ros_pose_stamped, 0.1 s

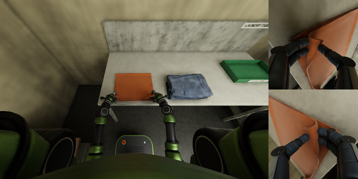R 502 -172 36, 61 21 -76, -72 -25 -64, 18, tips 0 -18 145, 12 17 146, -12 17 146. L 494 172 37, 62 -16 -77, 74 -20 64, 19, tips 0 19 145, 12 -17 146, -12 -17 146. Base. Head 0 57. Camera 101 0 772, 54 0 -84, 0 -100 0
right_pose: {position: {x: 0.5018, y: -0.1716, z: 0.0357}, orientation: {x: -0.766, y: 0.544, z: -0.198, w: 0.280}}
right_gripper: {position: 0.0182}
right_thumb: {thumb_x: 0.0000, thumb_y: -0.0180, thumb_z: 0.1449}
right_index: {index_x: 0.0115, index_y: 0.0173, index_z: 0.1462}
right_middle: {middle_x: -0.0115, middle_y: 0.0173, middle_z: 0.1463}
left_pose: {position: {x: 0.4936, y: 0.1723, z: 0.0368}, orientation: {x: 0.745, y: 0.572, z: 0.211, w: 0.270}}
left_gripper: {position: 0.0189}
left_thumb: {thumb_x: 0.0000, thumb_y: 0.0187, thumb_z: 0.1451}
left_index: {index_x: 0.0115, index_y: -0.0173, index_z: 0.1461}
left_middle: {middle_x: -0.0115, middle_y: -0.0173, middle_z: 0.1464}
base: {forward: 0.0000, left: 0.0000, turn_left: 0.000}
head: {pan: -0.001, tilt: 1.001}

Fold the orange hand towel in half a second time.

right_pose: {position: {x: 0.5055, y: -0.1706, z: 0.0382}, orientation: {x: -0.766, y: 0.544, z: -0.199, w: 0.281}}
right_gripper: {position: 0.0358}
right_thumb: {thumb_x: 0.0000, thumb_y: -0.0270, thumb_z: 0.1449}
right_index: {index_x: 0.0115, index_y: 0.0258, index_z: 0.1468}
right_middle: {middle_x: -0.0115, middle_y: 0.0258, middle_z: 0.1465}
left_pose: {position: {x: 0.4960, y: 0.1720, z: 0.0382}, orientation: {x: 0.745, y: 0.572, z: 0.211, w: 0.270}}
left_gripper: {position: 0.0355}
left_thumb: {thumb_x: 0.0000, thumb_y: 0.0274, thumb_z: 0.1453}
left_index: {index_x: 0.0115, index_y: -0.0258, index_z: 0.1465}
left_middle: {middle_x: -0.0115, middle_y: -0.0257, middle_z: 0.1468}
head: {pan: 0.002, tilt: 1.001}
